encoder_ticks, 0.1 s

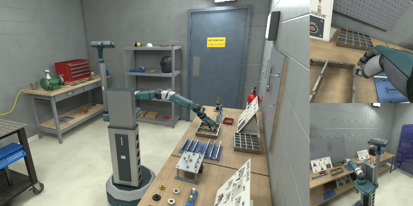R joints 98 70 41 27 31, -30 -809 94, 29 -19 -94, -54 -84 0, 13, tips 15 33 125, 21 61 125, 4 61 125. Torso joints 639. Base. Camera -1729 -769 900, 91 25 -32, 26 -97 -3
3169,2849,2519,2352,2401,13,15,33,125,21,61,125,4,61,125,639,0,0,2048

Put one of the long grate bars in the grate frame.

3168,2849,2519,2352,2401,13,15,33,125,21,61,125,4,62,125,639,-67,-1,2077
